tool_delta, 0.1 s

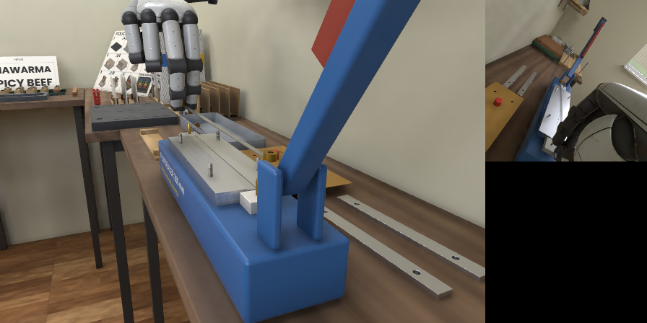R -96 82 583, 7 97 -23, 28 -24 -93, 0, tips 22 58 175, 34 75 177, 9 80 178, -14 60 80, -31 59 72. Base. Camera 205, 0 31 95, 100 0 0

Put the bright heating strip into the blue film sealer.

R500520505499500501500t500509497i499496499m499493496r500500500l501500500 B500500500
